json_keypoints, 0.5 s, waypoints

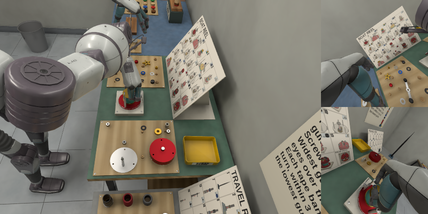R 622 -16 68, 0 0 -100, 25 -97 0, 8, tips 24 38 133, 26 79 136, 9 54 93. L 606 302 188, -1 0 -100, -100 1 1, 119, tips 21 14 152, 30 -130 154, 6 -130 154. Base. Camera 643 -603 728, 11 62 -78, 99 -7 8
{"right": {"points": [622.2, -16.6, 188.5, 618.5, -2.8, 68.5, 625.6, -30.0, 68.5], "thumb": [24.3, 38.4, 133.3], "index": [26.0, 79.4, 135.6], "middle": [8.7, 54.5, 92.7]}, "left": {"points": [607.2, 302.2, 307.7, 536.7, 303.1, 188.3, 675.7, 301.8, 187.1], "thumb": [21.4, 13.5, 151.9], "index": [29.9, -129.6, 153.6], "middle": [5.8, -130.1, 154.5]}, "base": [0.0, 0.0, 0.000]}

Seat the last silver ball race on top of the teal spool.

{"right": {"points": [622.2, -16.7, 188.2, 619.2, -5.2, 68.3, 625.1, -27.9, 68.2], "thumb": [24.2, 41.5, 133.4], "index": [26.8, 73.4, 135.2], "middle": [8.7, 54.5, 92.8]}, "left": {"points": [606.6, 301.6, 307.7, 537.1, 301.6, 187.8, 676.1, 301.7, 187.7]}, "base": [-0.5, -0.1, 0.000]}
